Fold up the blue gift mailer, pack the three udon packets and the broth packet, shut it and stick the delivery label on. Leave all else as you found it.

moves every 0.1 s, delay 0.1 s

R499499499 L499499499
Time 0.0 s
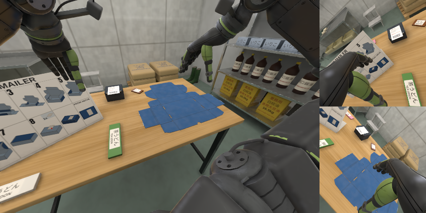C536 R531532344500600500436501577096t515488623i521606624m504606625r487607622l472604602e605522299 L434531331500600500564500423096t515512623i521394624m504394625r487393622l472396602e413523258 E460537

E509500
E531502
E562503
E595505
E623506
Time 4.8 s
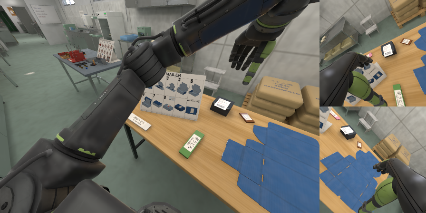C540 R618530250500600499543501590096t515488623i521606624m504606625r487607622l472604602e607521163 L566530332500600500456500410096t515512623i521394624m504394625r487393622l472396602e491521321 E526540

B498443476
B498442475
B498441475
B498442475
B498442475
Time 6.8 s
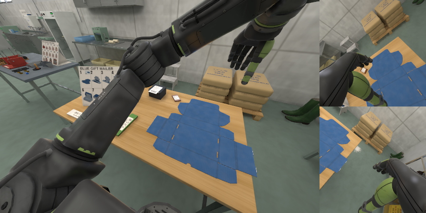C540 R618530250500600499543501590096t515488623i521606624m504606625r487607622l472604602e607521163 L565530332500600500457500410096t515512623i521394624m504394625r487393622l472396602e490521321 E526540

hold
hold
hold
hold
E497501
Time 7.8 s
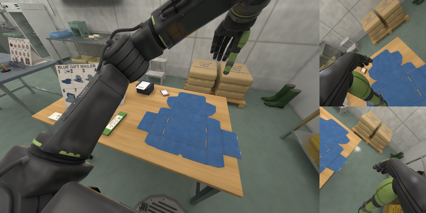C543 R613529270500600499527501596096t515488623i521606624m504606625r487607622l472604602e616520183 L547529342500600500472500404096t515512623i521394624m504394625r487393622l472396602e475520319 E516543

E449517
hold
hold
hold
hold
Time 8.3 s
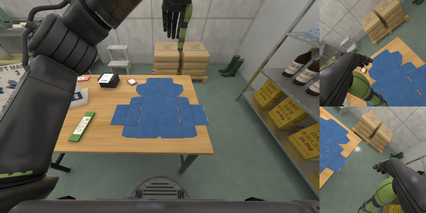C548 R598528301500600499500501600096t515488623i521606624m504606625r487607622l472604602e625518218 L515527352500600500500500400096t515512623i521394624m504394625r487393622l472396602e451518310 E500549

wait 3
R500500500500499500500
R502502503500498501500
R504506506500496501500
R506510510500494501500
R507514514501492502500
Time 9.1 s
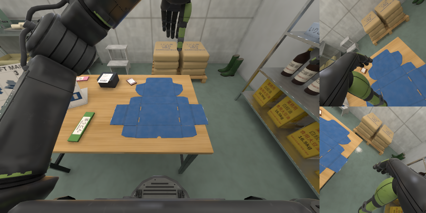C548 R599529303499600499496501600096t515488623i521606624m504606625r487607622l472604602e627520220 L515527353500600500500500400096t515512623i521394624m504394625r487393622l472396602e451518310 E500549

R508519518501490503500e513530521
R507524521501489503500e513535526
R506529525501487503500e511537528
R502532528501485502500e508538531
R497536530501484502500e505540534
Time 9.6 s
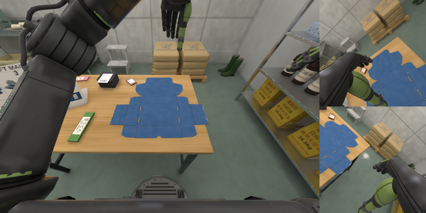C548 R603541313494600500477499597096t515488623i521606624m504606625r487607622l472604602e632535231 L515527353500600500500500400096t515512623i521394624m504394625r487393622l472396602e451518310 E500549

R491540532501483502500e502543536
R485542534502482502500e497542537
R479542534502481501500
R473542533503481501500
R467541531503481501500
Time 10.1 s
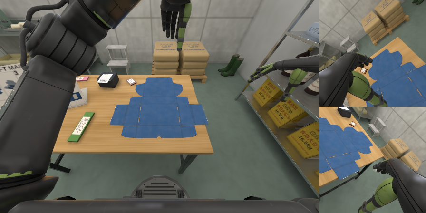C548 R597563331490599499446495584096t515488623i521606624m504606625r487607622l472604602e632558252 L514527353500600500500500400096t515512623i521394624m504394625r487393622l472396602e451518310 E500549

R463540528503481500500e480536535
R460535524504482500500e478532533
R459531521504483500500e477527529
R461526517504484499500e478522526
R464522513504486499500e479519522
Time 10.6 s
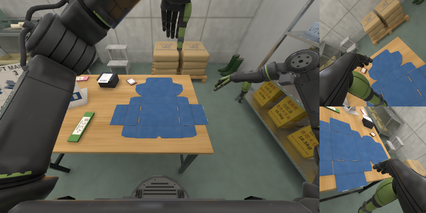C548 R577584346489599501421490560096t515488623i521606624m504606625r487607622l472604602e621575270 L515527352500600500500500400096t515512623i521394624m504394625r487393622l472396602e451518310 E500549

R468517510504489500500
R474512507503491500500
R481508504502494500500
R489504502501496500500
R495500500
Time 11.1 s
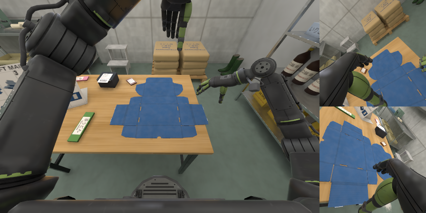C548 R562593351489599505410488542096t515488623i521606624m504606625r487607622l472604602e612582279 L515527352500600500500500400096t515512623i521394624m504394625r487393622l472396602e451518310 E500549

hold
hold
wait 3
R499498498
hold
hold
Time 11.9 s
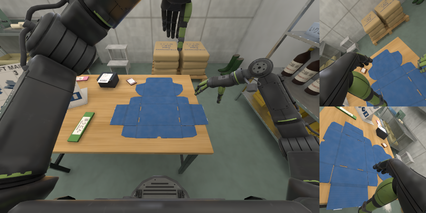C548 R561593351489599505409488541096t515488623i521606624m504606625r487607622l472604602e612582280 L515527352500600500500500400096t515512623i521394624m504394625r487393622l472396602e451518310 E500549

hold
Lm500501500
Li498500500m500515500r500508501l500501501
Li496500500m500547485r500538496l502520507
Li495500500m501555465r502563471l505552498
Lm502541453r502553450l507562471
Li498500500m502517465r502526452l505541452
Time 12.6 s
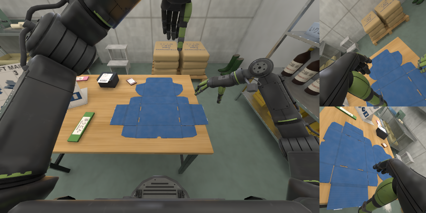C548 R561593351489599505409488541096t515488623i521606624m504606625r487607622l472604602e612582280 L515527352500600500500500400080t515512623i517394624m504439610r487434615l474420609e451518310 E500549

Lm501505483r501504473
Ll500500483
hold
Rm500499500 Lm500500499r500500499l501500498
Ri498500500m500485500r500492501l500499501
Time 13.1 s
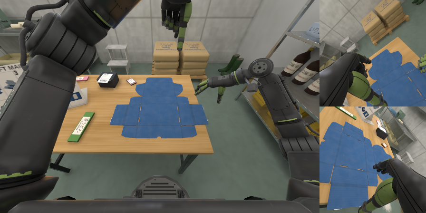C548 R561593351489599505409488541096t515488623i521606624m504606625r487607622l472604602e612582280 L515527352500600500500500400072t515512623i515395624m506457575r490460567l478462561e451518310 E500549

Ri496500500m500453485r500462496l502480507
Ri495500500m501445465r502437471l505448498
Rm502459453r502447450l507438471
Ri498500500m502483465r502474452l505459452
Rm501495483r501496473
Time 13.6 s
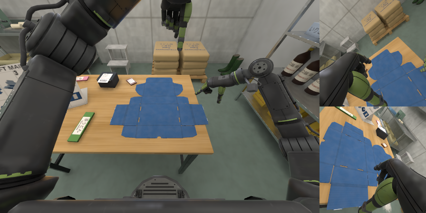C548 R561593351489599505409488541072t515488623i516604624m505546584r489541583l478542589e612582280 L515527352500600500500500400072t515512623i515395624m506456574r490460566l479462560e451518310 E500549

Rl500500483
hold
R497501503t500504501i500496501m500500499r500500498l501501498 L490510502501505500500t500496501i500504501l500499499e484504503
R494506510t500517504i500484504m500500497r500500497l501500497 L475529508502513499500t500485504i500514504m500500498r500500498l500499498e453511505
R491510515t500506501i500495501m500500499r500500499l500500499 L462544513501518498500t500495501i500505501m500500501r500500499l500499500e436521504
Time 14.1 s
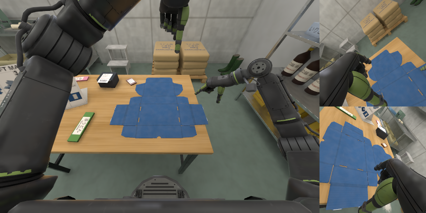C548 R560594353489599505409488541068t515490624i516603625m506543574r490540566l479539560e611583281 L512531353499600501494501400068t515510624i515397625m506456574r490460566l479461559e448519310 E500549

R489511517500499500500t500508502i500492502l500500499 L458549514501520498500t500492502i500508502m500500499l500501500e438534502
R491511517t500515501i500485501m500500498r500501498l500501498 L460549513501520498500t500484502i500516502m500500498r500500498l500500498e445542499
R493510516t500500499i500498499m500500501r500500501l500501500 L462548512501520498500t500500499i500497498m500500501r500500501l500500501
R493511515t500502497i500498496l500500501 L462548512502520499500t500502499i500495498m500500501r500500501l500500501
R492511515501499500500t500499499i500503499m500500501r500500501l500500501 L461548513502520499500t500495500i500502500m500500499r500499500l501500500
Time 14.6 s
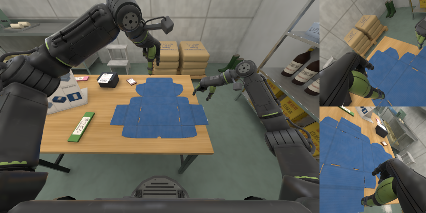C548 R556600362488599504409488540046t515504626i515588627m506543573r490540565l478539559e605584286 L492558361503600503458504409047t515497626i516413628m506457574r490460565l478461559e417537310 E500549

R492511516t501518500i501483500m500500497r500500498l501500498 L460547514502520498500t500498498i499497497m500500501r500500501l501500500
R492511516t500501498i499496493m500500501r500500501l501500500 L460548514502520498500t500497496i499497497m500500501
R493513516500499499500t500499493m500500501r500500501 L461548514502520498500t500498491l500500501
R494513515t499495492i499506492 L462548513502520498500t500497492i500503490
R494514514t500505486i500500493 L461548514502521499500t499497494i500506490
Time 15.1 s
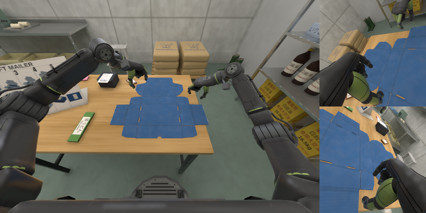C548 R553607371489599504408488538039t516509621i515583619m506543574r490540566l479539559e598584292 L471584369507600505428509431044t515492620i515411625m506456574r490460566l479461560e399557301 E500549

R495514513t500504491i501497493 L462548514502522499500t500496491i500503492
R496515513t501505491i501496492 L465547514502521499500t500494491i500503492
R497517513t500502498i500499500 L470546515502518499500t501495492i501504492e513517505
R498516511t500509497i500493500m500500498r500500498l500500499 L479543516502512499500t500497496i501505493e518513509
R500514508t499502500i500497499m500501500r500500499l500499500 L488541517t500497499i500503500m500500499r500500499l500500499
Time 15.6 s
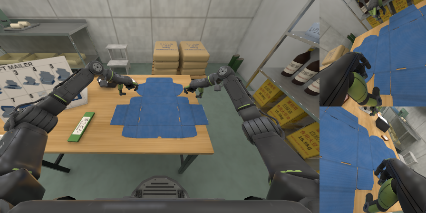C548 R550616379489599504408488538031t516515609i516580611m506543574r490540566l479539559e591584297 L453610377512599504409512461032t516485608i516420610m506456574r490460566l479461560e400570298 E500549

R500509504t500506499i501493496m500500498r500500498l500500498 L495531512501502501500t500492498i500506499m500500497r500500497l500500497
R500504501t501508498i502491495m500500497r500500497l500500497 L498513505t500500499i500500499m500500501r500500499l501500500
Rt501500499i500501498m500500501r500500501l500500501 Lt500502500i500499498m500500501r500500501l500500501
Rt500494499i499507500l500500502
Rm500500503r500500502l500500502
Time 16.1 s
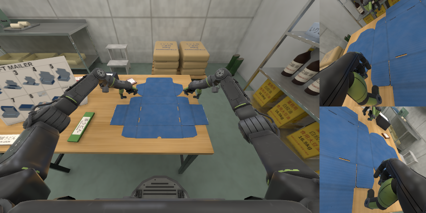C548 R550620381489599505408488538020t516522607i517572607m506544572r490540564l479539558e588584299 L450621382512599504408512464029t516483607i516423608m506457574r490460566l479461559e406574301 E500549

Rr500500501l500500501
hold
R501499499 L501498499
hold
hold
hold
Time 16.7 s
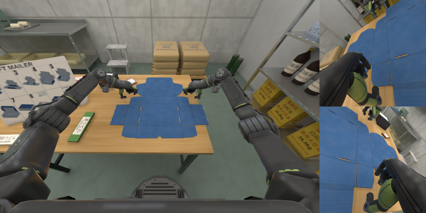C548 R550620381489599505408488538030t516516607i516578608m506544574r490540566l478539560e589584299 L451621382511599504408512464030t516484607i516422608m506456574r490460566l478461560e406573301 E500549

R500511499 L500510498
R500522499 L500521498
R500524499 L500523499
R500518499 L500518500
R500514498 L500514499
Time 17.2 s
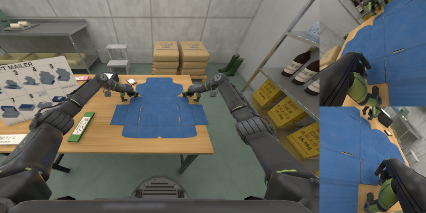C548 R550628381489599505408488538030t516516607i516578608m506544574r490540566l478539560e587586298 L451629382511599504408512464030t516484607i516422608m506456574r490460566l478461560e408577301 E500549

R500510498 L500510498
R500505499 L500505498
hold
Lt501501500
Lt502501500
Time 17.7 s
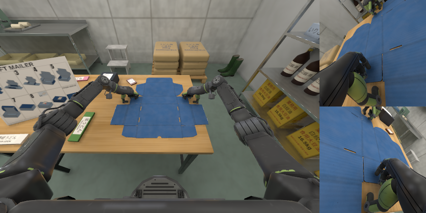C548 R551631382490599505408488538029t516517607i516578608m506544574r490540566l478539560e586587299 L451632382511599505408512464029t515483607i516422608m506456574r490460566l478461560e410578302 E500549

R498504500 L500503500
R490502505500499501500t500499501 L501501504500499499500
R482500511 L502499509
R481500509500499501500 L506499508
R486500503t500499500 L509499502
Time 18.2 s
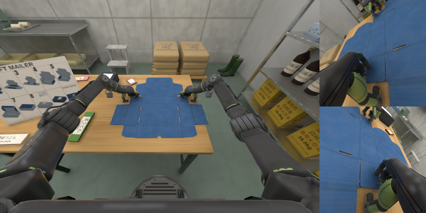C548 R546631385489599505408488537030t516516607i516578608m506544574r490540566l478539560e582585302 L451631385512599505408512463030t517484607i516422608m506456574r490460566l478461560e412578303 E500549

R490500498 L510499498t499500500
R492499497 L508498498
R493494498500500500500 L506493498500500501500
R494487499499500499500t502501500 L506486499499500502500
R492478499499500498500t503503499 L508478499499500502500
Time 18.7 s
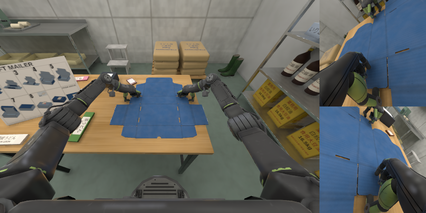C548 R543630385491599504408490537033t514513608i516578608m506544574r490540566l478539560e580585302 L454630385510599504408511463032t515486608i516422608m506456574r490460566l478461560e413577303 E500549

R489473498499500497500 L512473498499500503500t501497499e500485506
R483472498498500497500t503504498 L517472498499500504500e503483509
R478475499498500497500t503505498 L522474499498500504500t502496498
R472479499498500496500t504504498 L526479499498500504500t503496498
R472483499t503504498 L526483499
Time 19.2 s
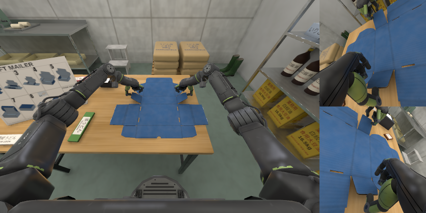C548 R537617385497600502407497537031t515515607i516578608m506544574r490540566l478539560e579580306 L460617385503600502407504462030t515484607i516422608m506456574r490460566l478461560e413570306 E500549

R486481499501500504500 L512481499501500496500
R505478494504499510500 L494477494503501490500
R522482473504496509500t499498501 L478482472503504492500t500501501
R528492449502492504500t498497501 L473492448502508496500t499502501e448508466
R526500435500490500500e546522462 L475500435501510499500
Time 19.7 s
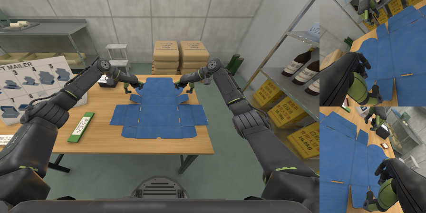C548 R537608377489599505406488533028t517518606i516578608m506544574r490540566l478539560e583582302 L460608377511599504406512467028t517482607i516422608m506456574r490460566l478461560e407569302 E500549

R519504433499490500500 L481504432500510500500
R513507433499490500500 L487508432499510500500
R510510432499490500500 L491511432498510500500
R508513433499490500500 L493513433499510500500
R507518437499491500500 L494518437499509499500
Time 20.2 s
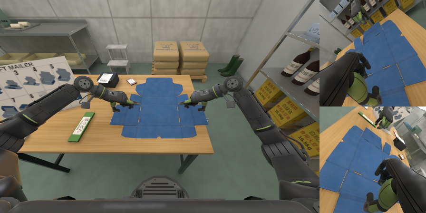C548 R545612342488599503402488516030t516516607i516578608m506544574r490540566l478539560e605593280 L451612342512599503402512484030t516484607i516422608m506456574r490460566l478461560e383572280 E500549

R504529455499494500500 L497529455499506499500
R501536476 L499536476e495504486
R500526491 L500526491
R500509498 L500509498
hold
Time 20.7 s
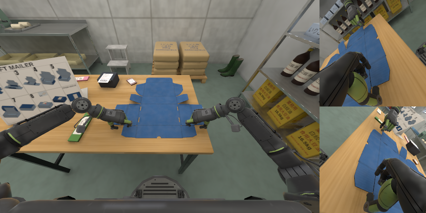C548 R546625325488599502401487509030t516516607i516578608m506544574r490540566l478539560e613597263 L450625325513599502401513491030t516484607i516422608m506456574r490460566l478461560e376572267 E500549

hold
R499506498 L499506499
R498513498 L498513499
R497515499 L500514499
R496511499 L503510500
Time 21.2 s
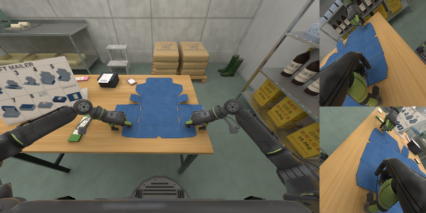C548 R546629325488599501401488509030t516516607i516578608m506544574r490540566l478539560e612598262 L450629325513599501401513491030t516484607i516422608m506456574r490460566l478461560e376574267 E500549

R492505499 L508505500
R489501499 L512501499
R489499499 L512499499
R492498499 L509498499
R494493499500500499500 L506493499500500501500
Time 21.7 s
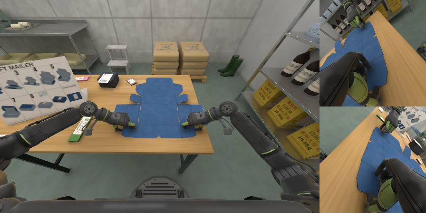C548 R542631325488599501401488509031t516515607i516578608m506544574r490540566l478539560e610600263 L454631326512599501401512491031t516485607i516422608m506456574r490460566l478461560e378576269 E500549

R495487499500500498500 L505487499500501502500
R493480499499500498500 L507479499500500502500t499497498
R489475499499500497500t500503499 L511475498499500503500
R484473499500500496500t500504498 L516474498499500504500t499496498
R479475499500500496500t500505498 L521475499500500504500t500496498
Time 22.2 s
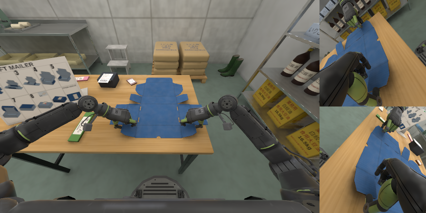C548 R539622326494600501401494509033t516513608i516578608m506544574r490540566l478539560e609598268 L456623326507600501401507491032t516486608i516422608m506456574r490460566l478461560e378574271 E500549

R474480499499500496500 L526479499500501504500t500495498
R474483499t500504498 L526483499499501503500t500496498
R487481499500499505500 L512481499500500496500t500497498
R506479499501499512500t500502499 L499478504501499490500t501494499i501506500
R519485498501500516500t500499501 L506486526500493494500t502489500i502512500e507496512
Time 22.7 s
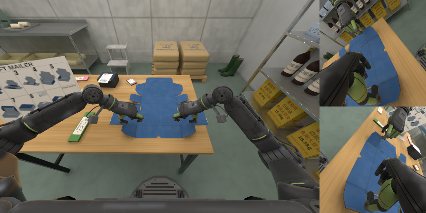C548 R531611325494600501401493508027t516519606i516578608m506544574r490540566l478539560e604596277 L465611326506600501401506491027t516481606i516422608m506456574r490460566l478461560e382572278 E500549

R525497497501500516500t500497501 L523501550499487503500t501497501i501505500e530503539
R527507500501500516500 L536517557498485508500i500505500e544509548
R526511501502500515500 L539530550499487507500i500505500e546512540
R521514499502500513500 L534538529500492504500t500499500
R515515498501500511500 L526539509t500496500i500505500
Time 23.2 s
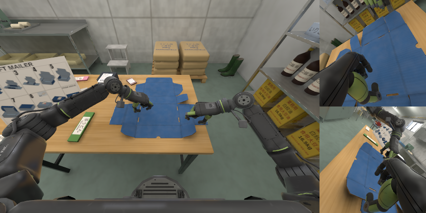C548 R542612325465594503407465508030t516516607i516578608m506544574r490540566l478539560e611598263 L478618350501600499404501471017t517477607i517434608m506456574r490460566l478461560e396575294 E500549

R507509498 L514526499i501505500
R501502498500500502500 Lt501496500i501505500
Lt501496500i501505500
L499500500t500496500i500505500
Lt500496500i500505500
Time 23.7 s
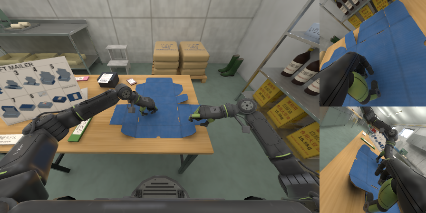C548 R545615325457590504410457508030t516516607i516578608m506544574r490540566l478539560e611601257 L484627351500600500405500469007t518471607i519441608m506457574r490460566l478461560e403580297 E500549

Lt500496500i501505500
R500499499 Lt500496500i501505500
L499499499t500496499i501504499
L498499499t500496499i500503499
Lt500496500
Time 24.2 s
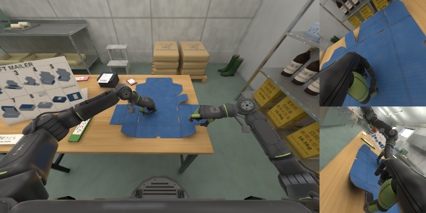C548 R545615325458590504410457508030t516516607i516578608m506544574r490540566l478539560e611601257 L484628351500600500405500469000t518464606i520448608m506457574r490460566l478461560e403580297 E500549

Lt500497500
Lt500496500
Lt500495500
R495509499501500501500 L499502499t500498500
R487526499501501504500 L498508500t501495496i501506496m500500499r500500499l501500499
R480524499500501505500 L498512500t502487491i503514491m500500497r500500497l501500497
